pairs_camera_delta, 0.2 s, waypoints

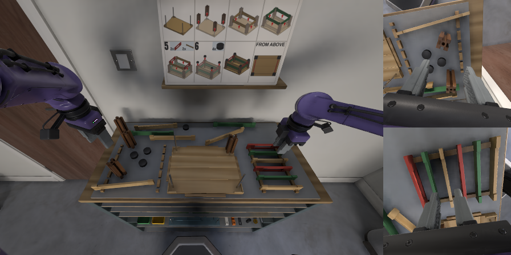R 355 80 558, 0 69 72, -1 72 -69, 26. L -311 44 470, 0 69 73, -94 -24 23, 61. Base. Camera 592, 0 -69 -72

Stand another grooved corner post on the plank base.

R: position x=-2 y=+0 z=+0 | L: position x=+3 y=+48 z=+22 rotation rx=+0.0 ry=+4.1 rz=+4.4
